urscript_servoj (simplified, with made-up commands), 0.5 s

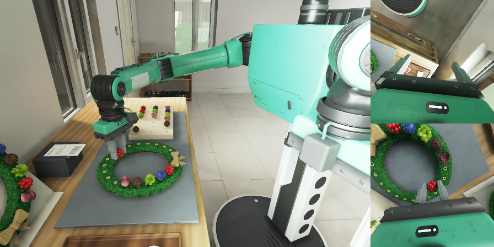R joints 78 17 -79 75 77 -94 104, 675 -53 117, -1 -1 -100, 74 67 -1, 29. L joints 85 82 -71 127 -82 102 -135, 417 402 252, 0 0 -100, 0 100 0, 110. Torso joints 606. Base. Camera 677 544 485, -32 -84 -43, -94 35 1
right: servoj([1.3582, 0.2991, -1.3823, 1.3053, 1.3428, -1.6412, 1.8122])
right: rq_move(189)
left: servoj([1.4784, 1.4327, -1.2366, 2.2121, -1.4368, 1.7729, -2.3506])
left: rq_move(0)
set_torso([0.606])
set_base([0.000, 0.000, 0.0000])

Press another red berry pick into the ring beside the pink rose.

right: servoj([1.3516, 0.1586, -1.3987, 1.1181, 1.3140, -1.5964, 1.7699])
right: rq_move(255)
left: servoj([1.4817, 1.4308, -1.2342, 2.2121, -1.4332, 1.7767, -2.3481])
set_torso([0.605])
